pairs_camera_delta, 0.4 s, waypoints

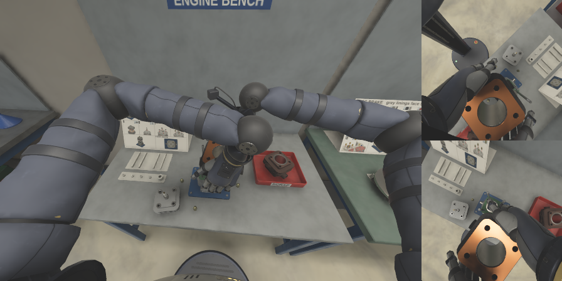R 23 54 478, -37 92 11, 0 -11 99, 0, tips 64 96 80, 23 80 104, 5 84 111, -13 79 106, -32 68 91. L 12 79 452, -6 -2 100, 36 -93 1, 0, tips 65 -95 80, 23 -80 105, 4 -84 111, -13 -79 106, -32 -68 91. Base. Head 5 46. Camera 702, 0 -70 -72

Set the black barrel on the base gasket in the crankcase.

R: position x=-32 y=-57 z=+35 rotation rx=+1.6 ry=-4.1 rz=-5.6 thumb thumb_x=-1 thumb_y=+0 thumb_z=+1 index index_x=+0 index_y=-6 index_z=-2 middle middle_x=+0 middle_y=+0 middle_z=+0 ring ring_x=+0 ring_y=-2 ring_z=+0 little little_x=+1 little_y=-4 little_z=-2 | L: position x=-26 y=-58 z=+36 rotation rx=-0.6 ry=-4.5 rz=-6.1 thumb thumb_x=+0 thumb_y=+0 thumb_z=+0 index index_x=+0 index_y=+7 index_z=-3 middle middle_x=+0 middle_y=+0 middle_z=+0 ring ring_x=+0 ring_y=+2 ring_z=+0 little little_x=+1 little_y=+5 little_z=-2 | base forward=+0 left=+0 turn_left=+0.0
